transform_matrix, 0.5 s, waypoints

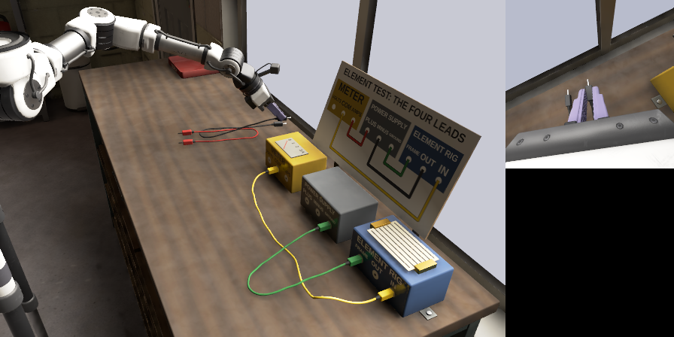R 929 34 69, 60 -24 -77, -37 -93 0, 12. Base. Camera 221 -979 671, 43 72 -54, 85 -52 0
matrix: 0.713 -0.369 0.596 0.929 -0.282 -0.929 -0.238 0.034 0.641 0.002 -0.767 0.069; gripper: 0.012
base: 0.000 0.000 0.000

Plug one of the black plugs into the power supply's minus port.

matrix: 0.713 -0.369 0.596 0.906 -0.282 -0.929 -0.238 0.024 0.642 0.002 -0.767 0.098; gripper: 0.000
